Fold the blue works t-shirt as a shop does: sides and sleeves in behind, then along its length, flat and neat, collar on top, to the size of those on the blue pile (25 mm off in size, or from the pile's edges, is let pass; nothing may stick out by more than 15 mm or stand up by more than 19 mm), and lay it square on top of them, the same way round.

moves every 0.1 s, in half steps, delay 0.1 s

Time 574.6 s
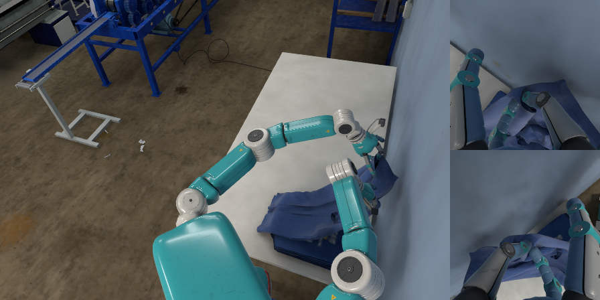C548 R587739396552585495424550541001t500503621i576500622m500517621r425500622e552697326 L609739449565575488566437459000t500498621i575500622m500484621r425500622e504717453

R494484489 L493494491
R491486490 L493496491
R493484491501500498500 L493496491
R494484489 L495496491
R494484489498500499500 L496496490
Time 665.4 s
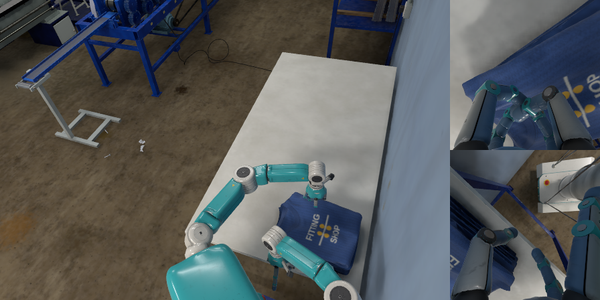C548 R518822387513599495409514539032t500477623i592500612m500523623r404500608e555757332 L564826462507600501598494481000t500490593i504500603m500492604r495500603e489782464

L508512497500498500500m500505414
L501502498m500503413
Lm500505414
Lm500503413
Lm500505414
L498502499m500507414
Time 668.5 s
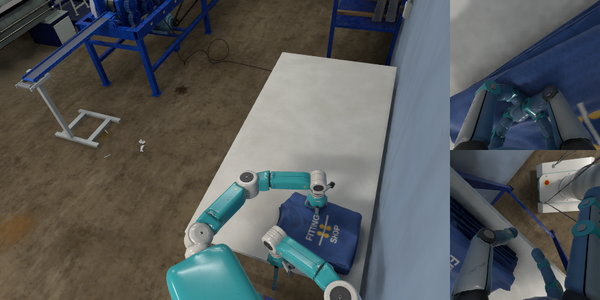C548 R518822387513599495409514539032t500477623i592500612m500523623r404500608e555757332 L566840461506600501598494482000t500490593i504500603m500492604r495500603e490788462

L500502500m500487413
L498504499m500488411
L498504499i503500415m500486413
L498498499i509500413m500487413r481500414
Li516500412m500485413r483500414
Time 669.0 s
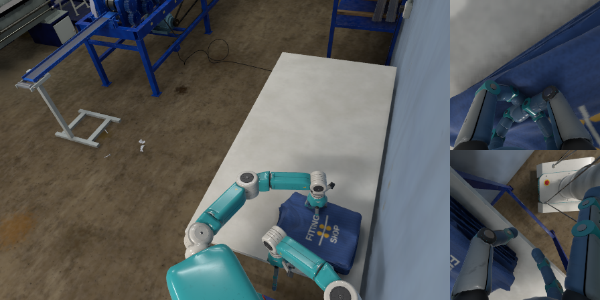C548 R518822387513599495409514539032t500477623i592500612m500523623r404500608e555757332 L566841461506600501598494482000t500490593i504500602m500492604r495500603e491789462

Li517500415m500487413r481500414
Lm500485413r483500414
Lm500487413r481500414
Lm500485413r483500414
Lm500487413r484500412
L498492499m500488411r482500413
L498482499m500486413r483500413
L498474499i511500414m500487413r481500414
L498472499i503500415r485500413
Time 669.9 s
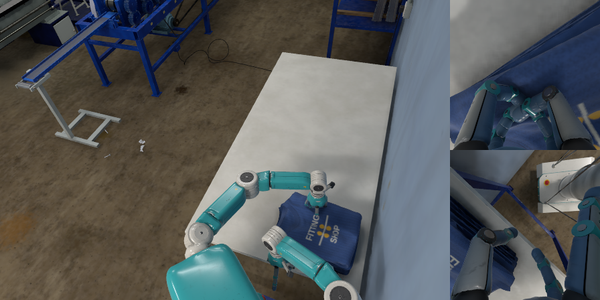C548 R518822387513599495409514539032t500477623i592500612m500523623r404500608e555757332 L566839461506600501598494482000t500490593i504500602m500492604r495500603e491788462

L498474499i501500416m500500413r494500413
L500474500i500500416m500502413r500500414
L500474500m500505414r499500414
L498474499m500503414r501500415
L498474499m500505415r503500414
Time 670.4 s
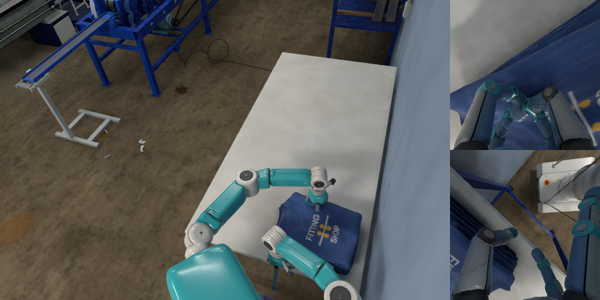C548 R518822387513599495409514539032t500477623i592500612m500523623r404500608e555757332 L566833461506600501598494482000t500490593i504500602m500492604r495500603e491785462

L498474499m500507414r500500413
L498480499m500504413r502500414
Lm500506414r499500414
Lm500503414r501500414
Lm500505415r499500414
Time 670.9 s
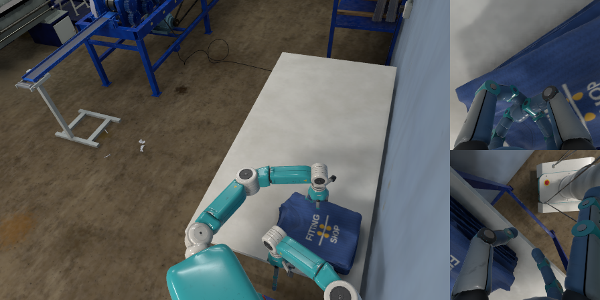C548 R518822387513599495409514539032t500477623i592500612m500523623r404500608e555757332 L566828461506600501598494482000t500490593i504500602m500492604r495500603e491782462

Lm500503414r501500415
L509496495501496498500m500505415r499500414
L525496491500490494500m500503414r501500415
L536496487501488492500m500505415r503500414
L538496485502486490500m500507414r500500413
L538498487502486490500m500504413r502500414
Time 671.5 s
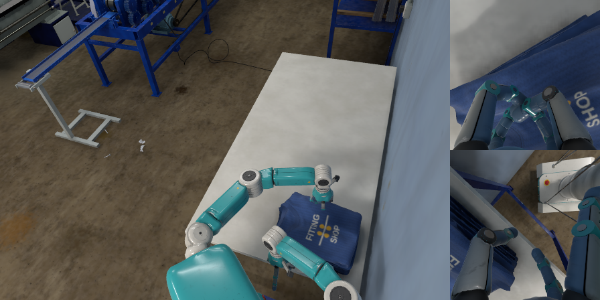C548 R518822387513599495409514539032t500477623i592500612m500523623r404500608e555757332 L572828459510599502599490489000t500490593i504500602m500492604r495500603e494782460

L538498487499486491500m500506414r499500414
L538496487499486491500m500503414r501500415
L538496485502486490500m500505415r499500414
L528498490501488492500m500503414r501500415
Lm500505415r499500414
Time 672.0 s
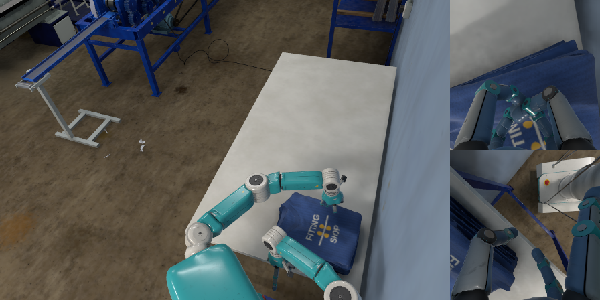C548 R518822387513599495409514539032t500477623i592500612m500523623r404500608e555757332 L583828456518598505598482502000t500490593i504500602m500492604r495500603e501782453

L500496500m500503414r501500415
Lm500505415r503500414
Lm500507414r500500413
L498500499m500504413r502500414
L498504499m500506414r499500414
L498508499m500503414r501500415
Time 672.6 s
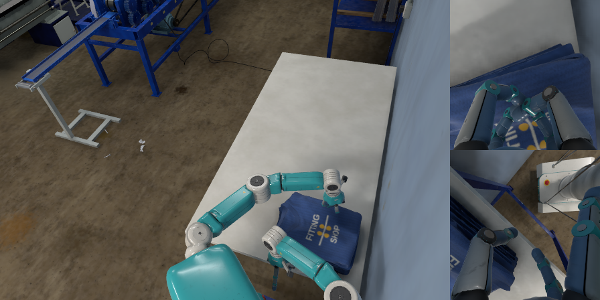C548 R518822387513599495409514539032t500477623i592500612m500523623r404500608e555757332 L584828456519598505598481503000t500490593i504500602m500492604r495500603e501782452

L499508497m500505415r499500414
L498508499m500503414r501500415
L498508499m500505415r499500414
L498508499m500503414r501500415
L498508499m500505415r503500414
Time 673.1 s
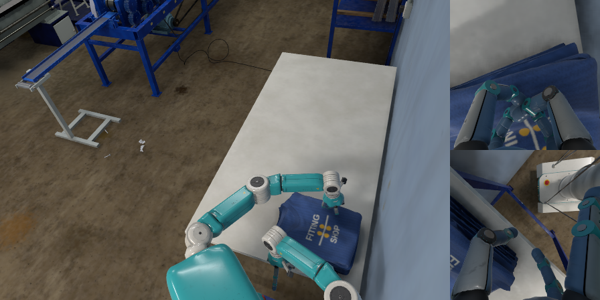C548 R518822387513599495409514539032t500477623i592500612m500523623r404500608e555757332 L584831456519598505598481503000t500490593i504500602m500492604r495500603e501784453

L498508499m500507414r500500413
L498508499m500504413r502500414
L498508499m500506414r499500414
L500508500m500503414r501500415
L500508500m500505415r499500414
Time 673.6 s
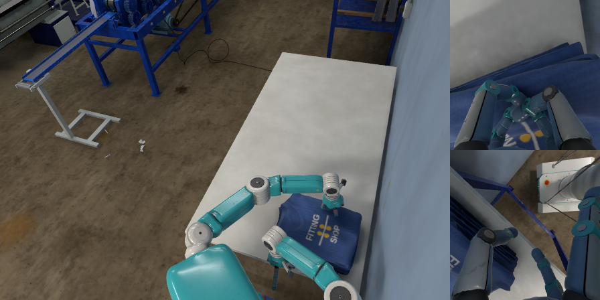C548 R518822387513599495409514539032t500477623i592500612m500523623r404500608e555757332 L584835456519598505598481503000t500490593i504500602m500492604r495500603e501786453

L498508499m500503414r501500415
L496508498m500505415r499500414
L498504499m500503414r501500415
L498502499m500502413r503500414
L499500497m500496408r500500413
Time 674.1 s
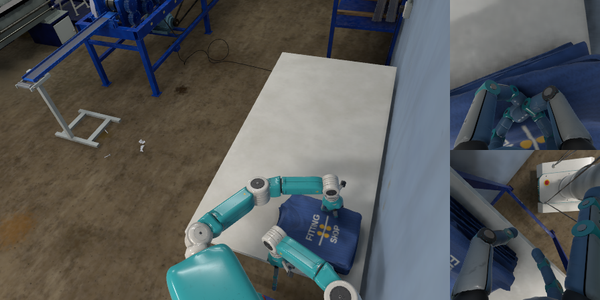C548 R518822387513599495409514539032t500477623i592500612m500523623r404500608e555757332 L584837456519598505598481503000t500490593i504500602m500492604r495500603e501787453

L498502499m500488409r502500414
Lm500488411r499500414
L498502499m500486413r501500415
L499502497m500487413r499500414
L499502497m500485413r501500415
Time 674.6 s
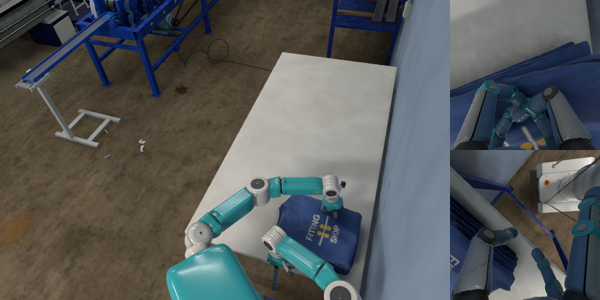C548 R518822387513599495409514539032t500477623i592500612m500523623r404500608e555757332 L584838456519598505598481503000t500490593i504500602m500492604r495500603e501788453

L498502499m500487413r499500414
L500502500m500485413r501500415
L500502500m500487413r503500414
L498504499m500488411r500500413
L498504499m500486413r502500414
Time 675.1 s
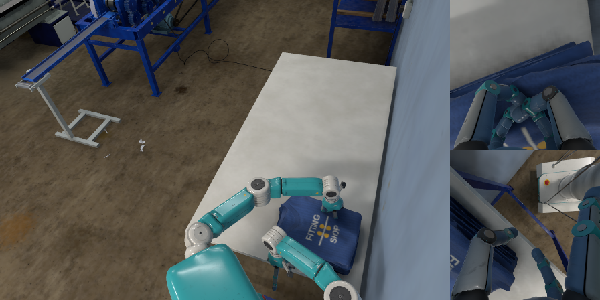C548 R518822387513599495409514539032t500477623i592500612m500523623r404500608e555757332 L584839456519598505598481503000t500490593i504500602m500492604r495500603e501788452

L498504499m500487413r499500414
L498504499m500486413r501500415
L498506499m500487413r499500414
L498496499m500485413r501500415
Lm500487413r495500412
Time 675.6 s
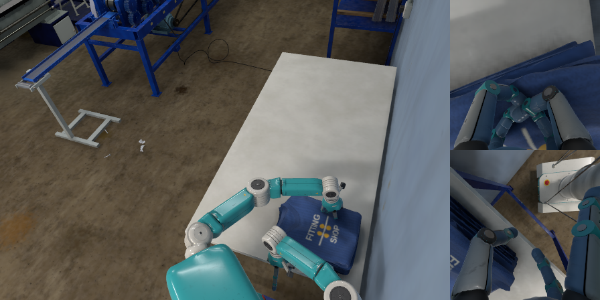C548 R518822387513599495409514539032t500477623i592500612m500523623r404500608e555757332 L584840456519598505598481503000t500490593i504500602m500492604r495500603e501789452

Lm500488411r497500412
Lm500486413r502500413
Lm500487413r499500413
Lm500485413r501500415
Lm500487413r499500414
L498496499m500485414r501500415
L498484499m500486413r499500414
L498474499m500487413r501500415
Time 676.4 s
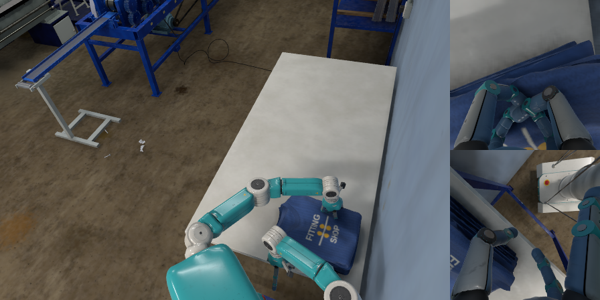C548 R518822387513599495409514539032t500477623i592500612m500523623r404500608e555757332 L584839456519598505598481503000t500490593i504500602m500492604r495500603e501788452

L500468500m500486413r502500414
L500468500m500494412r499500414
L498468499m500500413r501500415
L498468499m500504414r499500414
L498468499m500507414r501500415
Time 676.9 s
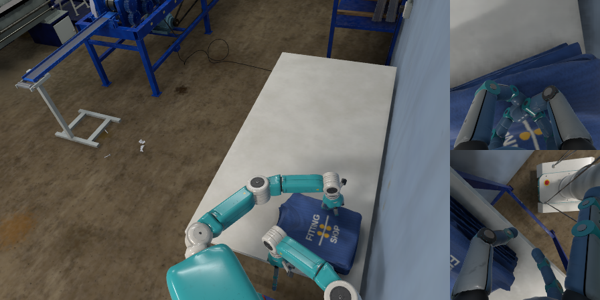C548 R518822387513599495409514539032t500477623i592500612m500523623r404500608e555757332 L584832456519598505598481503000t500490593i504500602m500492604r495500603e501784453

L498474499m500503414r503500414
Lm500505415r500500413
L498494499m500503414r501500415
L498496499m500505415r499500414
Lm500507414r501500415
L503496497500498500500m500504413r503500414
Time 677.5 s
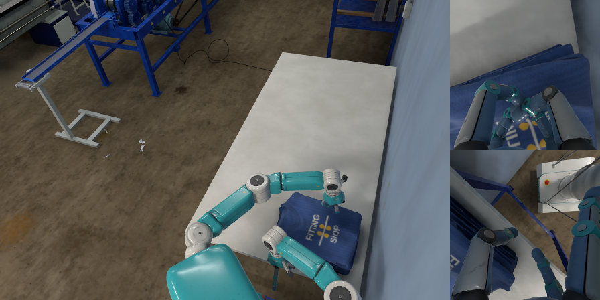C548 R518822387513599495409514539032t500477623i592500612m500523623r404500608e555757332 L584828456519598505598481503000t500490593i504500602m500492604r495500603e501782452

L515496491499494497500m500506415r500500413
L523494486499488493500m500503414r502500414
L525492486499486493500m500505415r499500414
L525494486499486493500m500503414r501500415
L526494485497486492500m500505415r499500414
